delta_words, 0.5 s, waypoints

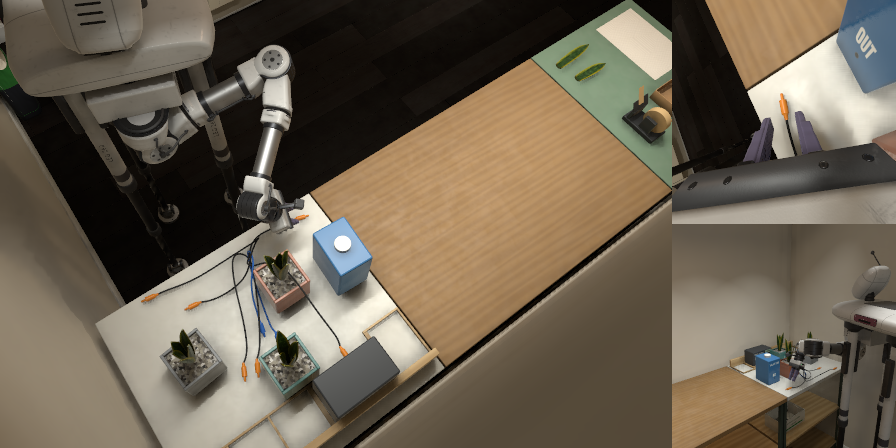R -74 1401 672, 38 87 31, 35 17 -92, 31. Base. Camera 1465, 3 91 42, 100 -4 0

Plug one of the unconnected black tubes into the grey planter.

R right 15 down 35 away 12 cw 1 B500500500
